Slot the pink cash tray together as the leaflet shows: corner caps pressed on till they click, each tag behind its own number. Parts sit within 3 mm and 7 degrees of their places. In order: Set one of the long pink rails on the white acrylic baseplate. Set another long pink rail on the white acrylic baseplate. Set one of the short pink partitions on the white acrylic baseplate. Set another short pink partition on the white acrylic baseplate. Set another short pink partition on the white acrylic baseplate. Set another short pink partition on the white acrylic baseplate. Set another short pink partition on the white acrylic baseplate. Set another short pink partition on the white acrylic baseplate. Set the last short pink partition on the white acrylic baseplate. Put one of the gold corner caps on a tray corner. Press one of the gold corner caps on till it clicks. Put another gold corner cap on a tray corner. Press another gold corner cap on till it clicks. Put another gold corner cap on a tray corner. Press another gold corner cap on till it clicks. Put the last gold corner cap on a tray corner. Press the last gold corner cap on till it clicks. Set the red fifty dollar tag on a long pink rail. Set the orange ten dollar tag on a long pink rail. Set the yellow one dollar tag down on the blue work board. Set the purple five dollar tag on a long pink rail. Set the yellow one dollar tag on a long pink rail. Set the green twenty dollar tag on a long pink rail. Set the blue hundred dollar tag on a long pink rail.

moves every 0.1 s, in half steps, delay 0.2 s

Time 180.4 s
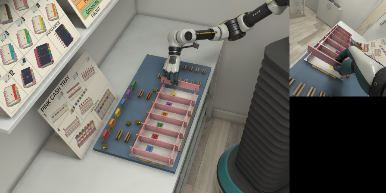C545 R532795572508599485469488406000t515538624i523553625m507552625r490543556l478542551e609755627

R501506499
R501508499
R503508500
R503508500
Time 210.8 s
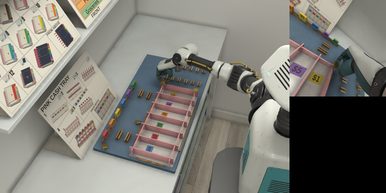C545 R517796577496600501406496535006t515532625i515561626m507545562r489543555l478542551e590733507

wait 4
R502494496
hold
hold
hold
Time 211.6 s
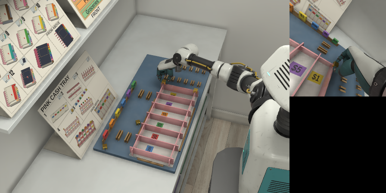C545 R517796577496600501406496535006t515532625i515561626m507545562r489543555l478542551e590733507

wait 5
R500498497501500499500
R497500497
R496504496500502497500
R499506496
R502508496
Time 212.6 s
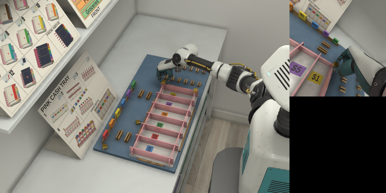C545 R517797577497600501406497535006t515532625i515561626m507545562r489543555l478542551e589734507

R503506497
R502496496
hold
hold
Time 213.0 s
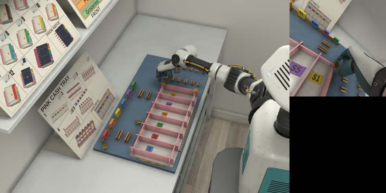C545 R517798577498600501407498536006t515532625i515562626m507545562r489543555l478542551e587735506

hold
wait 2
Ri502487496
Rt501506498i501494498
Rt500499500i500501500
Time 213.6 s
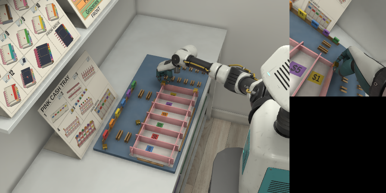C545 R517798577498600501407498536006t515532625i515562626m507545562r489543555l478542551e588735506

Rt500497500i500502500
Rt500496500i500504500
Rt500494500i500505500m500499503r500498502l500499502
Ri500503500m500499506r500499504l500499503
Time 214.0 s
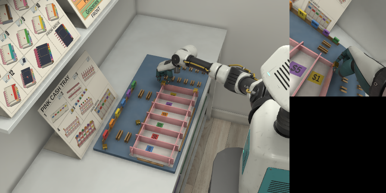C545 R517798577498600501407498536009t515530625i515564626m507545562r489543555l478542551e588735506

Rt500496500r501497504l501498505
Rm499500506r500499506l501499503
R506488494m499500502r500499503l501498503
R512476492m500500502r500500502l501499503
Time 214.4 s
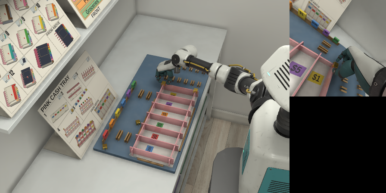C545 R517798577498600501407498536015t515525624i515568626m507544568r490540560l478540555e588735506

R520478492t500501500m500500502r500500502
R527492488r500500502l500500502
R524504488t500502500m500500502r500500502
R512510492m500500502r500500502l500500501
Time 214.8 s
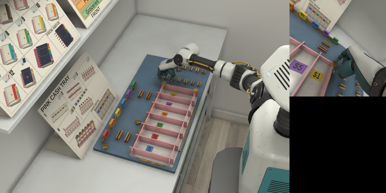C545 R520796577498600501407498536016t515525624i515568626m506543571r490540564l479539558e593732507

R502514496m500500502
R502522496i500498499
R504522496
hold
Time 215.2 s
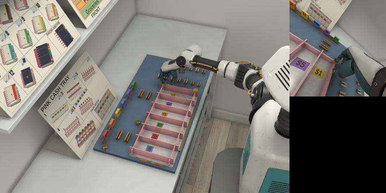C545 R521797576497600502407496536014t515526624i515568625m506543573r490540566l479539559e596731508

R506520494
Ri499499501
hold
R506514494
R506506494i500500501
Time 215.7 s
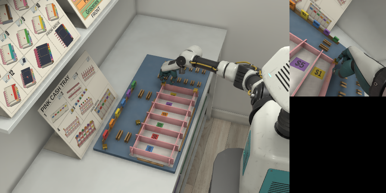C545 R521797576496600502407495535014t515526624i515567624m506543574r490540566l479539560e596732507

R504498496i500500501
R504488496t500499500i500501501
R496484487500504497500t500498500i500501500
R485486473500512500500i500501500
